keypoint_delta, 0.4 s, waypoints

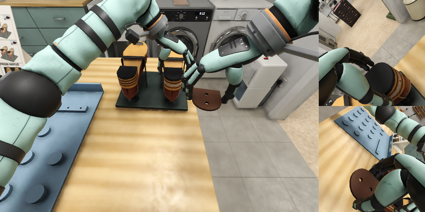R 95 195 204, 0 100 0, -98 0 21, 55, tips 13 5 104, 18 72 105, 4 74 105. L 43 243 361, 0 100 0, -100 0 7, 67, tips 13 1 105, 18 -79 105, 3 -79 106. Base. Head 0 29. Camera 398, 0 74 67, 100 0 0

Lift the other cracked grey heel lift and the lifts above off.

R500500500486500503514500497t500504500i500496500m500500500 L500521500495499500504499499t499500500i500499500m500500500
